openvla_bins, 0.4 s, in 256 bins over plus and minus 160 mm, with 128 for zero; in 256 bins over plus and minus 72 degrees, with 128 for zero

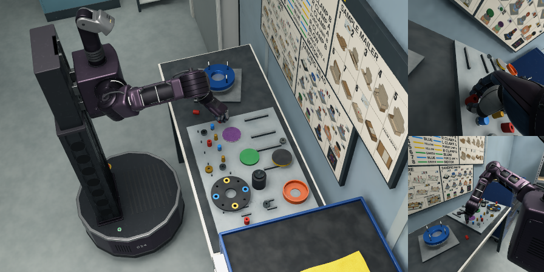R 66 -71 2007, 7 62 78, 90 31 -32, 12, tips 12 26 104, 20 51 105, 5 49 105, -9 35 48, -18 34 44. Base. Camera 1577, -7 -62 -78

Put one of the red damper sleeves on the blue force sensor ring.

128 126 126 128 128 128 0 128 128 128 128 128 128 128 128 128 128 128 128 128 129 128 128 128 128
